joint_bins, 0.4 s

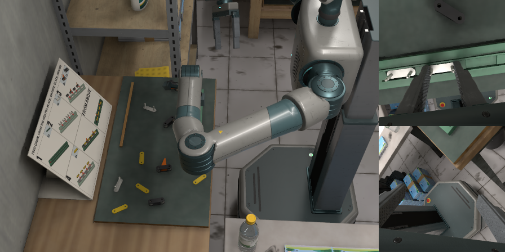R joints 46 83 -55 135 -65 59 -172, 359 -247 105, -8 68 -73, 51 -60 -61, 128. L joints 89 33 -97 123 85 -84 88, 483 111 48, 0 0 -100, -2 -100 0, 43. Torso joints 692. Base. Camera 399 1239 1496, 5 -61 -79, -100 -5 -3

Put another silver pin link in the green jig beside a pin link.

128 128 128 128 128 128 128 255 127 128 127 128 126 129 128 69 128 128 128 128
